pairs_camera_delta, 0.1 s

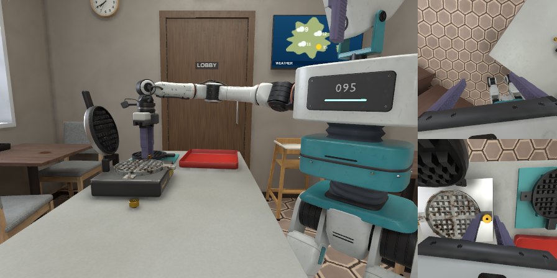R -243 60 918, -1 99 15, 18 -14 97, 38. L 223 -138 264, -1 99 15, -67 -12 73, 128. Base. Camera 290, 1 -99 -15

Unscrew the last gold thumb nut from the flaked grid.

R: rotation rx=-0.2 ry=+24.7 rz=+3.8 | L: position x=+0 y=+0 z=+0 | base forward=+0 left=+0 turn_left=+0.0
